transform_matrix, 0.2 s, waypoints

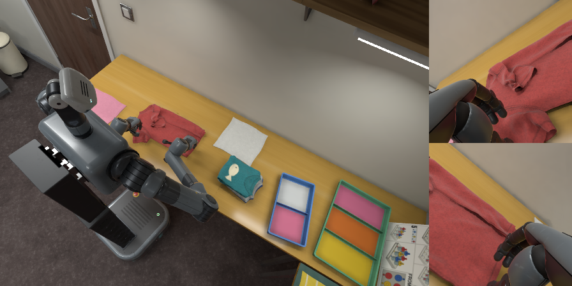R 446 -120 882, 0 0 -100, 98 17 0, 31, tips 17 23 124, 26 70 125, 6 71 125, -15 71 121. L 329 163 892, 0 0 -100, -90 -43 0, 32, tips 17 -23 124, 26 -71 125, 6 -71 124, -15 -71 121. Base. Camera -64 -559 2115, 45 24 -86, 63 -77 11
right matrix: -0.174 0.985 0.001 0.446 0.985 0.174 0.004 -0.120 0.004 0.002 -1.000 0.882; gripper: 0.031; thumb: 0.017 0.023 0.124; index: 0.026 0.070 0.125; middle: 0.006 0.071 0.125; ring: -0.015 0.071 0.121
left matrix: 0.433 -0.901 0.001 0.329 -0.901 -0.433 0.001 0.163 -0.001 -0.002 -1.000 0.892; gripper: 0.032; thumb: 0.017 -0.023 0.124; index: 0.026 -0.071 0.125; middle: 0.006 -0.071 0.124; ring: -0.015 -0.071 0.121
base: 0.000 0.000 0.000

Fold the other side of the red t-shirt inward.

right matrix: -0.175 0.985 0.001 0.445 0.985 0.175 0.005 -0.121 0.004 0.001 -1.000 0.870; gripper: 0.025; thumb: 0.017 0.028 0.123; index: 0.026 0.067 0.124; middle: 0.006 0.069 0.124; ring: -0.015 0.069 0.121
left matrix: 0.480 -0.878 0.001 0.327 -0.878 -0.480 0.001 0.170 -0.001 -0.002 -1.000 0.877; thumb: 0.016 -0.022 0.124; index: 0.025 -0.071 0.125; ring: -0.015 -0.072 0.121
